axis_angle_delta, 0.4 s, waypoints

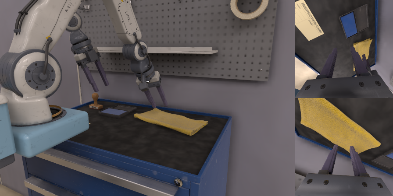R 726 -289 1029, 50 -12 -86, -20 95 -25, 36. L 615 -96 1106, 26 -22 -94, 92 -24 32, 40. Camera -28 -651 1272, 85 47 -25, 48 -88 -2

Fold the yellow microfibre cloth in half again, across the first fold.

right position: 1.2 5.6 -0.8; rotation: 0.63 -0.07 -0.77 22.5
left position: -8.6 8.4 2.2; rotation: 0.65 0.76 0.00 10.2
